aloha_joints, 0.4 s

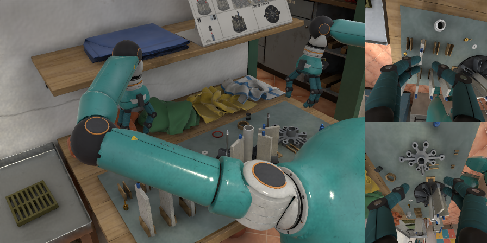R joints 98 93 -49 117 117 -90 -128, 428 -251 188, 0 26 -97, -100 0 0, 69, tips 0 -44 146, 12 42 147, -12 43 146. L joints 126 80 -80 93 -71 100 -43, 525 290 216, -1 0 -100, 10 -100 0, 22, tips 0 20 146, 12 -19 146, -12 -19 147. Torso joints 382. Base. Camera -257 574 753, 74 -41 -53, -51 -86 -6
[2.205, 1.400, -1.391, 1.617, -1.246, 1.742, -0.743, 0.17, 0.000, 0.020, 0.146, 0.012, -0.019, 0.146, -0.012, -0.019, 0.147, 1.708, 1.631, -0.848, 2.039, 2.047, -1.567, -2.227, 0.55, 0.000, -0.044, 0.146, 0.012, 0.042, 0.147, -0.012, 0.043, 0.146, 0.382, 0.000, 0.000, 0.000]

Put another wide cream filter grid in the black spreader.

[2.107, 1.418, -1.431, 1.648, -1.302, 1.619, -0.872, 0.18, 0.000, 0.020, 0.146, 0.012, -0.019, 0.146, -0.012, -0.019, 0.147, 1.707, 1.632, -0.849, 2.039, 2.048, -1.566, -2.228, 0.55, 0.000, -0.044, 0.146, 0.012, 0.043, 0.147, -0.012, 0.043, 0.146, 0.382, 0.000, 0.000, 0.000]
